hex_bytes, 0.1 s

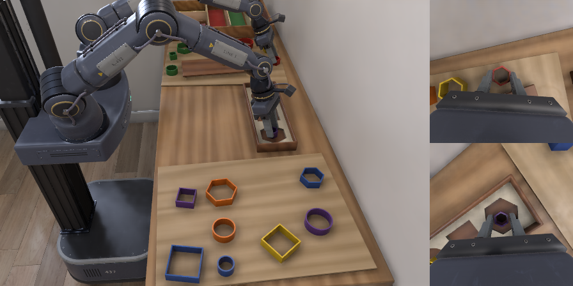R 175 715 851, 27 95 -13, -44 0 -90, 37. L 241 716 1319, 44 89 -12, -26 0 -97, 38. Base. Camera 750, -1 67 74, 100 1 0

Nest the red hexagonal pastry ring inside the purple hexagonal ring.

800800800800800800986800800800800800800B2B800800800
